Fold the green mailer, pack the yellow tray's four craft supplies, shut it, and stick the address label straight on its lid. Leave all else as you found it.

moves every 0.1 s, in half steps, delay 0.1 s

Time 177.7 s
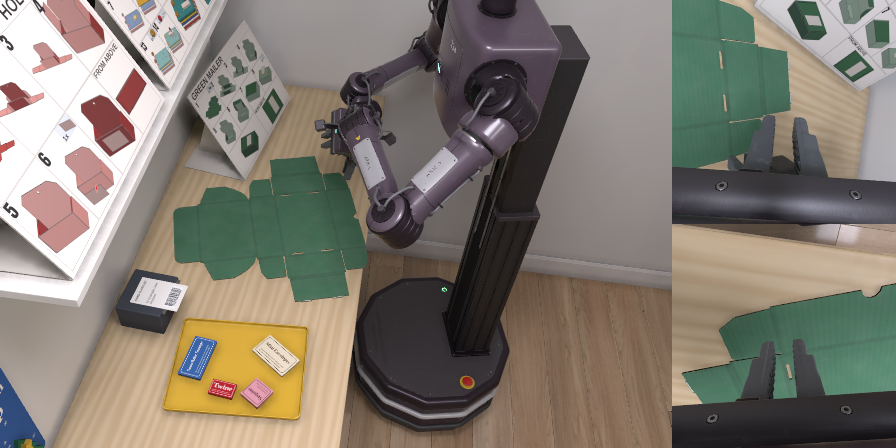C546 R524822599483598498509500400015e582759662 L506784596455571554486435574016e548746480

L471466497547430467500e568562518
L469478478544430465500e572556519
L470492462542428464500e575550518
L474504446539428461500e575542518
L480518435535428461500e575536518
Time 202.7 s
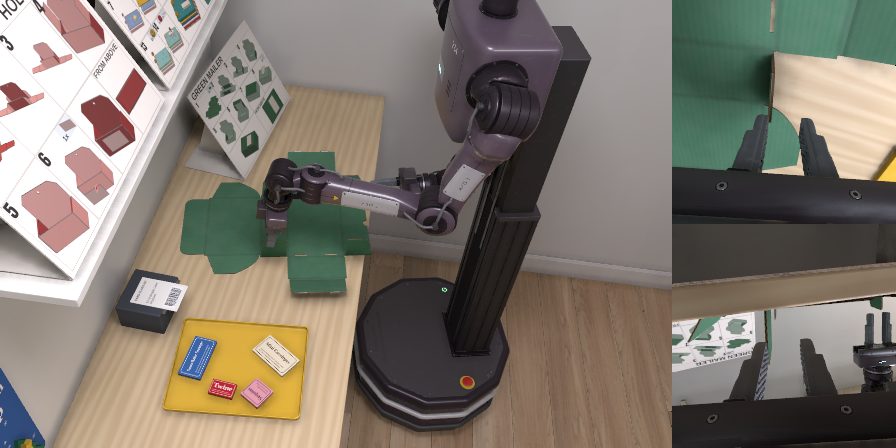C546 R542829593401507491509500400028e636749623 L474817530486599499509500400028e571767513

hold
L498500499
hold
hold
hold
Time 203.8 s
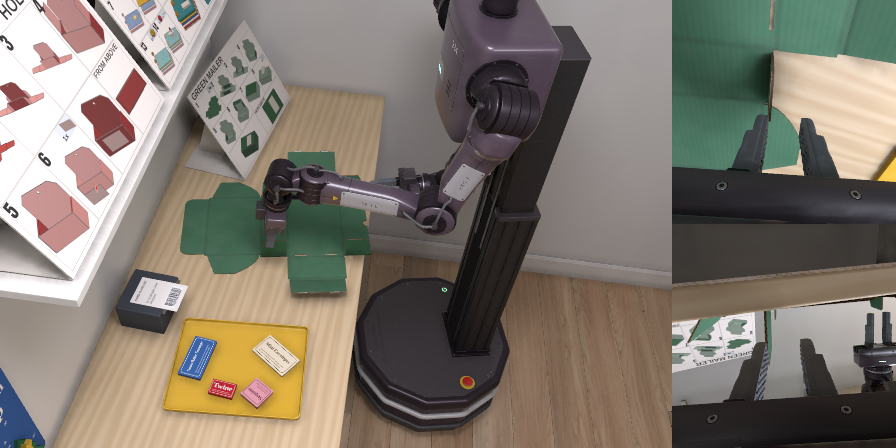C546 R542829593401507492508500400028e637748620 L474817530486599499509500400028e571766513

hold
B501497499
B504491496
B505488495
B503492497
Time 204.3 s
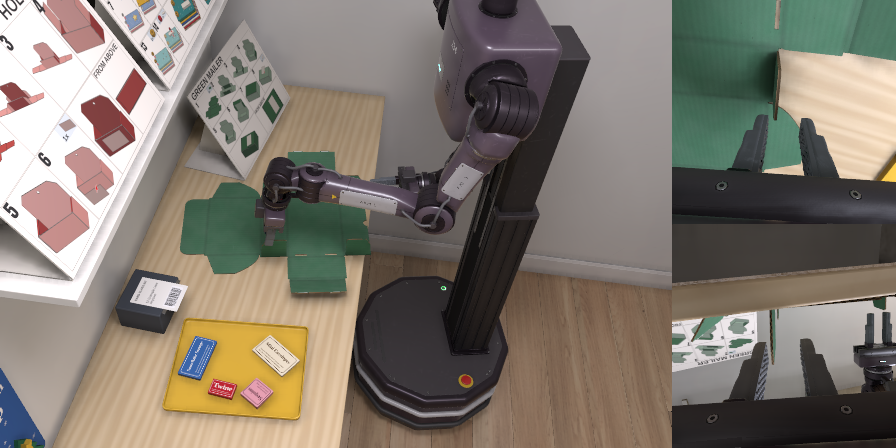C546 R541829596401507492508500400028e636748622 L472817534486599499508500400028e569766516

hold
L506496495500500500500
R506496492502500501500
hold
hold
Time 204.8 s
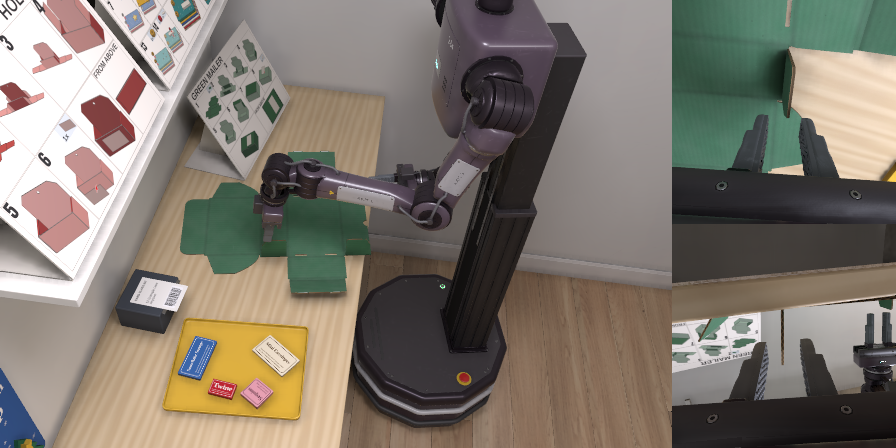C546 R540828596401507492508500400028e636747623 L472817534486599499508500400028e569766517

hold
hold
hold
hold
R484500499 L504512498500500486500
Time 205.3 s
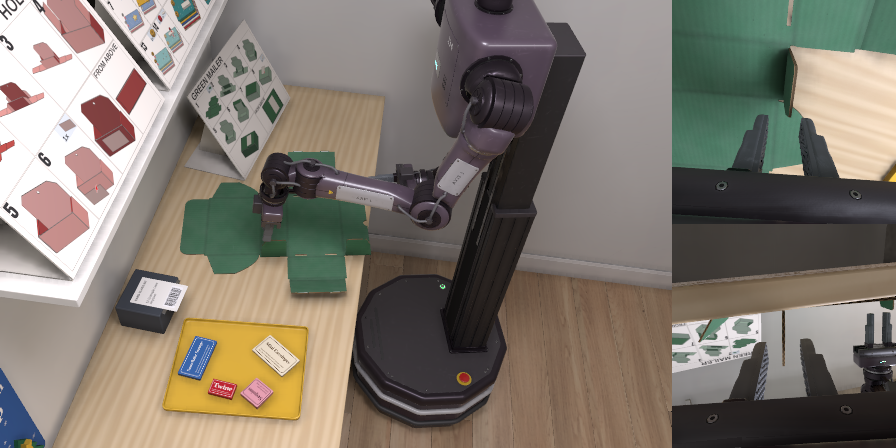C546 R540829597401507493508500400028e636748623 L472817535486599499508500400028e568766517

R464504499 L503526499503500471500
R455504498500502500500 L502530501502502465500
R458504498 L503532502502502465500
R462504498 L504530501502500465500
R468502497 L504528498501500467500
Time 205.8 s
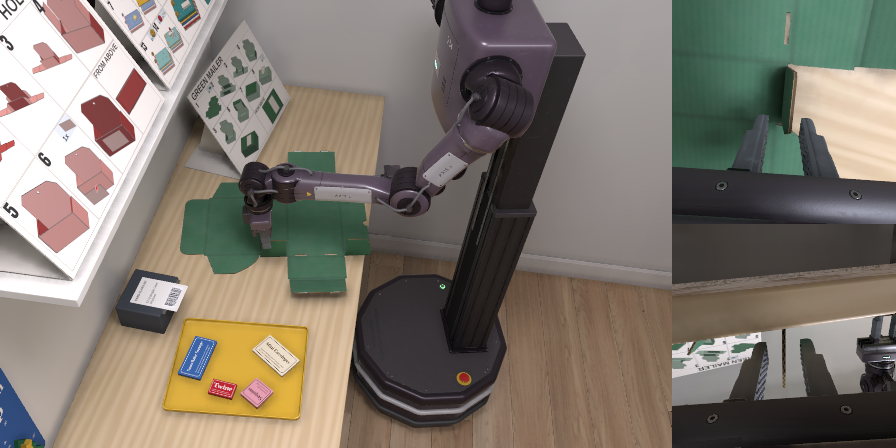C546 R530830596400507493507500400028e632751622 L472825535514599501507500400028e556761521

R477500498 L503522499502500472500
R488500499 L500520500503500475500
R493500500500500500472 L503516502502500480472
R497500498
L504502501499500497500
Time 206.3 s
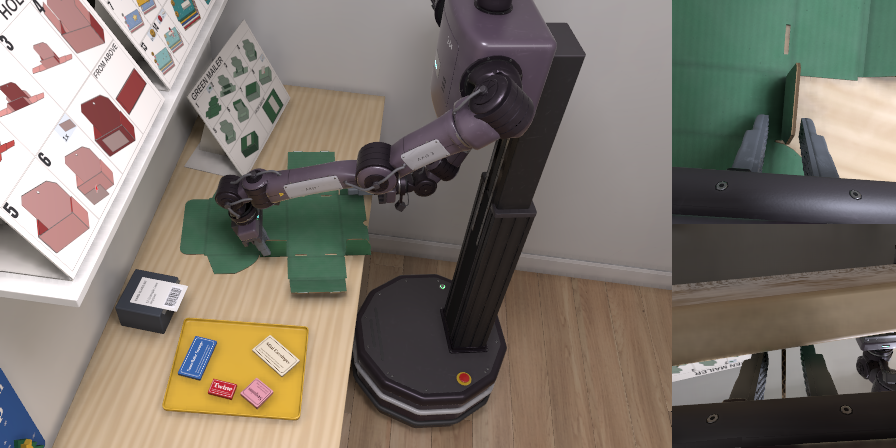C546 R525830596400507493507500400028e628754621 L472831535537593503507500400028e536745523

R504498498
hold
hold
hold
hold
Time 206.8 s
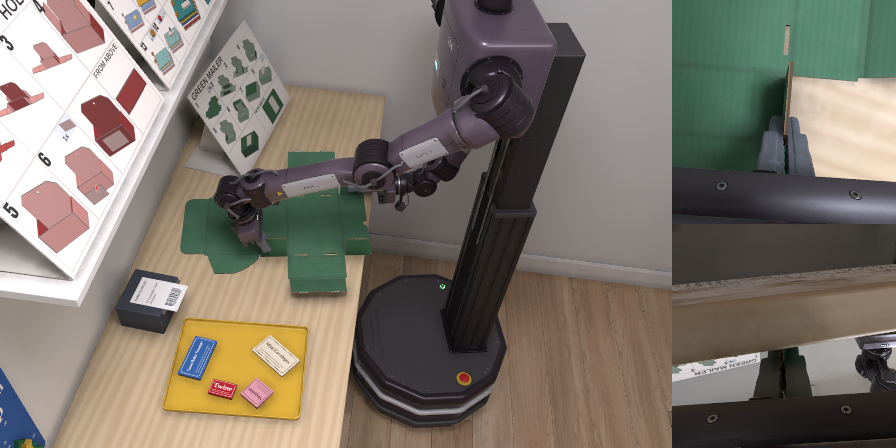C546 R525830596400507493507500400002e628754621 L472831535537593503507500400002e535743524

hold
hold
hold
R503500502 L506496499
L507494500
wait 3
